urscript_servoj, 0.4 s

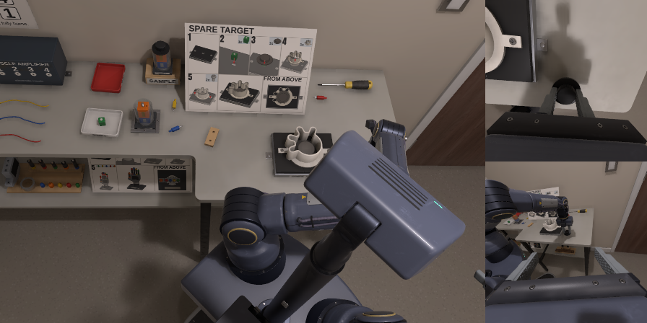R joints 40 -1 -3 107 44 87 65, 356 -298 342, 36 81 -46, 88 -45 -11, 110. L joints -52 84 -75 87 -116 -66 19, 522 88 57, 0 0 -100, 71 -70 0, 35. Torso joints 531. Base. Camera -274 3 1236, 40 28 -87, 69 -72 9
servoj([0.7034, -0.0125, -0.0569, 1.8755, 0.7603, 1.5149, 1.1291]) # right
rq_move(0) # right
servoj([-0.9153, 1.4594, -1.3109, 1.5108, -2.0209, -1.1482, 0.3359]) # left
rq_move(174) # left
set_torso([0.531])
set_base([0.000, 0.000, 0.0000])

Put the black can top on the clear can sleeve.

servoj([-0.9284, 1.4331, -1.3321, 1.5071, -2.0488, -1.1796, 0.3490]) # left
rq_move(255) # left
set_base([0.000, 0.000, 0.0001])
